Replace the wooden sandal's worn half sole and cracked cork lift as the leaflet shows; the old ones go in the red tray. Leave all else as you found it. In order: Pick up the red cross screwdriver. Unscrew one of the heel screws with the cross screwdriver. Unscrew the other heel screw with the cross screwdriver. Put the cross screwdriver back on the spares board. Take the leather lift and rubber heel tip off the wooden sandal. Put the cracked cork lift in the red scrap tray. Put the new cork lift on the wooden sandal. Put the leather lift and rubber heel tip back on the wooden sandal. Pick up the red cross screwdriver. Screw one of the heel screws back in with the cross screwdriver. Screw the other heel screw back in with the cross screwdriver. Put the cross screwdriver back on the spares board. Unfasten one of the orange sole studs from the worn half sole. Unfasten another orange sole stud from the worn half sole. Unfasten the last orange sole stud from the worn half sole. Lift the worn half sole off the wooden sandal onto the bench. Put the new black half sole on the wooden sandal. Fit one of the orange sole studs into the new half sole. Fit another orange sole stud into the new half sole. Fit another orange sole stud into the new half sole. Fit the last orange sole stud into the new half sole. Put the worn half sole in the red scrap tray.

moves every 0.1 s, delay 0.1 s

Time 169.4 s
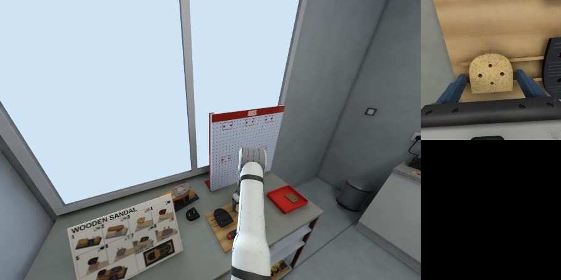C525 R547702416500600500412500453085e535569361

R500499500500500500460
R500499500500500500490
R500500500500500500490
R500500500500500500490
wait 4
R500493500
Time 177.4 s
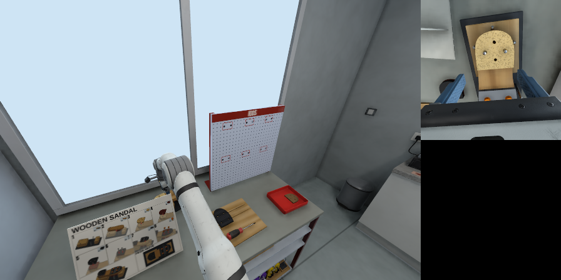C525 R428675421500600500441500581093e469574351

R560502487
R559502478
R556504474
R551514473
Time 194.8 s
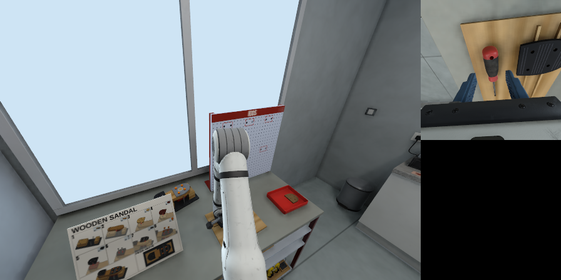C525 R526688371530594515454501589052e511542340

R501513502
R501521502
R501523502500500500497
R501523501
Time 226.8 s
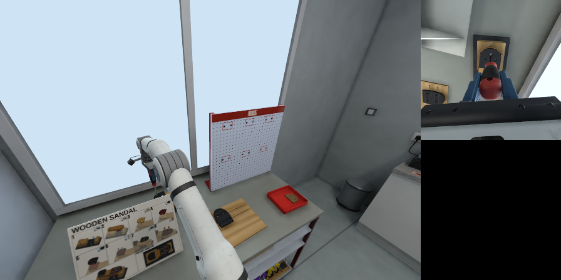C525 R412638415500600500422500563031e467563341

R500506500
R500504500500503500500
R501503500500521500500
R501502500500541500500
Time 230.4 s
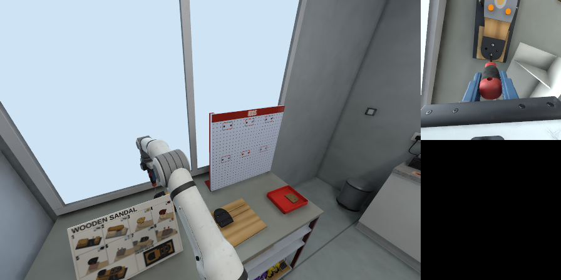C525 R412638415500600501585500447031e467562341

R500500499500436500500
R500499500500436500500
R500499500500436500500
R500499500501435500500
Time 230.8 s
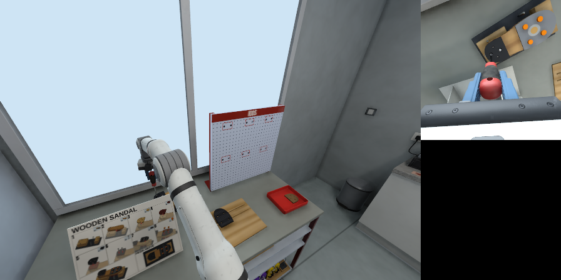C525 R412638415499600500594501533031e467562341

R501500500501435500500
R501499499501436499500
R500500499500436499500
R500499500500435500500
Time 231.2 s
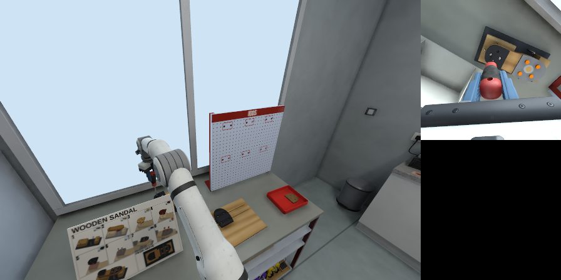C525 R412638415500600500533500594031e467562341

R500500500500435500500
R501499500500437500500
R500499499501441500500
R500500500501449500500
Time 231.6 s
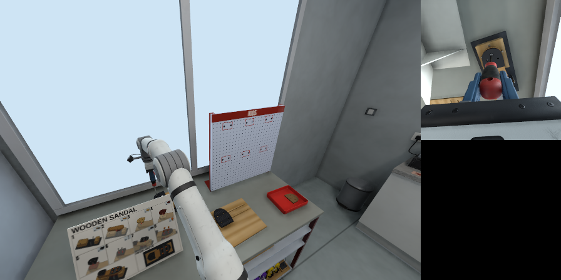C525 R412638415500600499447501585031e467563342

R500502500500468500500
R500505500500487500500
R500506500
R501505499500500500500
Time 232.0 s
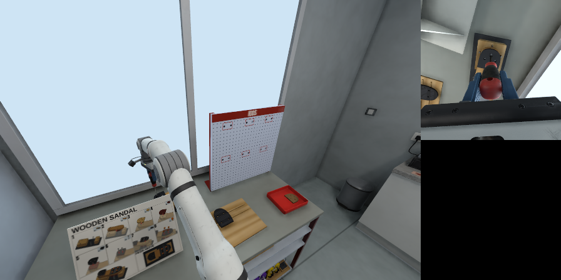C525 R412639415500600499419500559031e467563342

hold
R500502500
hold
hold
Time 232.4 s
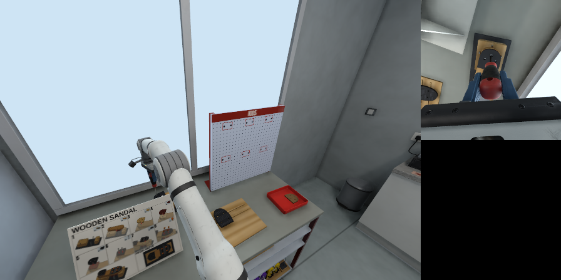C525 R412640415500600499419500559031e467563342

hold
R500502500500521500500
R500502500500542500500
R500502500500557500500
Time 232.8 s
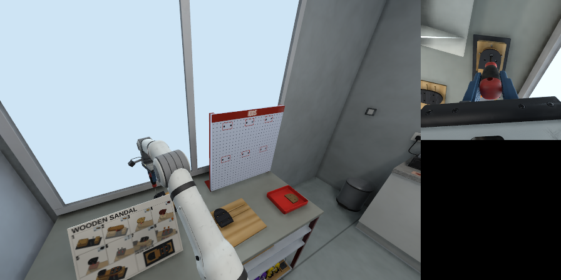C525 R412640415500600500431500572031e467563342

R500502500500562500500
R500502500500565500500
R500502500500565500500
R501502501500565500500
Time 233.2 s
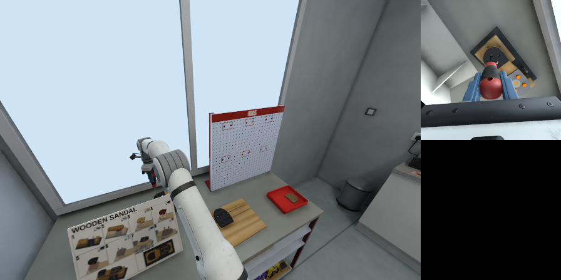C525 R412640415499600500509500600031e467563342

R501502501500566500500
R501502501500566500500
R500502500500565500500
R500502500500565500500
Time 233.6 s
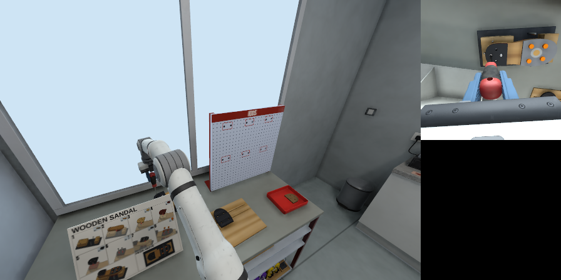C525 R412640415499600501583500555031e467563342

R500502500500565500500
R501502500500566500500
R501502500500566500500
R501502500500565500500
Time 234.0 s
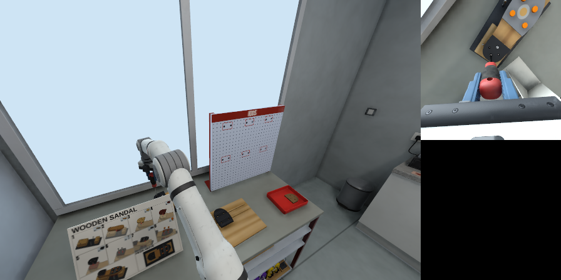C525 R412640415500600501595500469031e467563341

R500502500499565500500
R500502500500565500500
R500502500500566500500
R500502500500565500500
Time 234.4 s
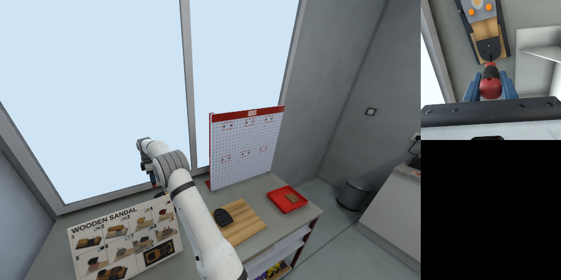C525 R412640415501600501535500406031e467563342

R500502500500565500500
R500502500500561500500
R500502500500554500500
R500497500500532500500
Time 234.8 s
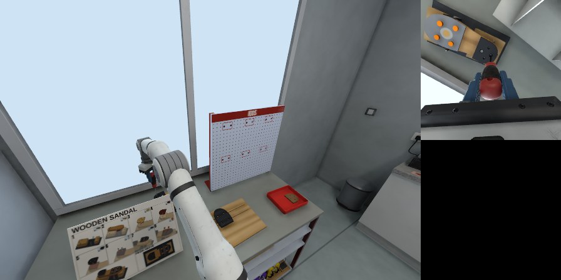C525 R412640415501600500452500412031e466564342

R500493500500508500500
R500493499500480500500
R501496499500460500500
R500499500500446500500
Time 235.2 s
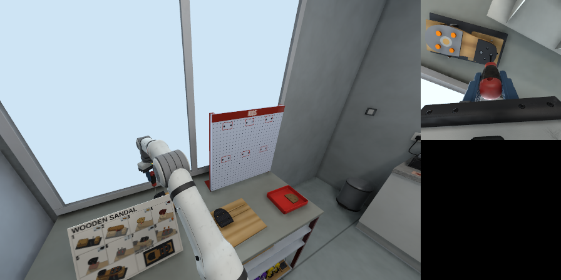C525 R412638415501600500452500412031e467563342

R500499501500439500500
R500499500500436500500
R500500499500436500500
R500500500500436500500
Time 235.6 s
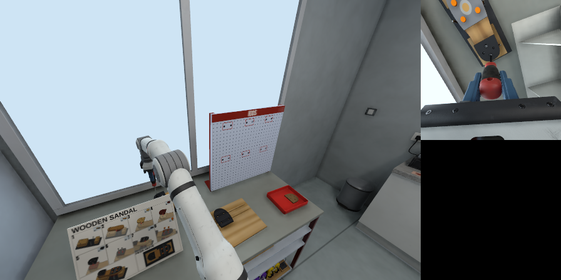C525 R412638415501600500534500406031e467563341

R500499500500436500500
R501499500500436500500
R501499499500436500500
R500499500500435500500
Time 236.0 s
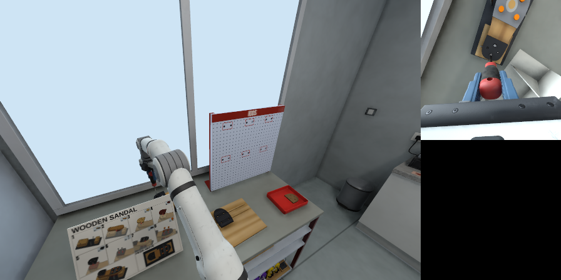C525 R412638415500600500594500467031e467563341

R500499500500435500500
R500500500500436500500
R500500499501436500500
R500499499501436500500
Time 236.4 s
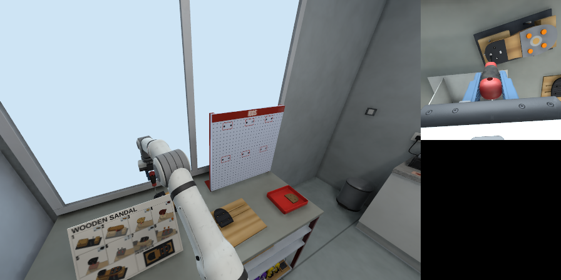C525 R412638415499600500585500553031e467562341

R500499499500435500500
R500499500500435499500
R500500500500435500500
R500499500501436500500
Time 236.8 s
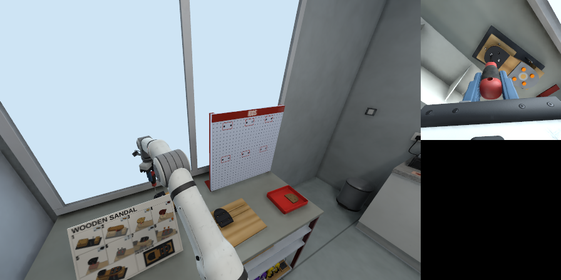C525 R412638415500600500511500599031e467563341

R501499500501437500500
R501499500500441500500
R500500499500449500500
R500503500500468500500
